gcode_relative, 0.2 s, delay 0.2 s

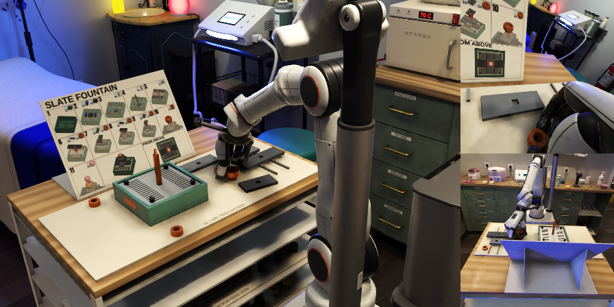R 628 -151 6, 17 17 -97, 71 -70 0, 16, tips 25 37 154, 25 88 156, 9 62 105, -14 57 94, -30 55 85. Base. Camera -448 727 740, 68 -59 -43, -67 -74 -5

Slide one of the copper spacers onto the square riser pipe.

G91 G1 X0.0 Y0.1 Z10.1 A0.0 B0.0 C0.0 S0.0
M100 (thumb) 0.2 8.0 -1.0
M100 (index) 1.1 1.2 -1.9
M100 (ring) 0.1 -0.1 -2.0
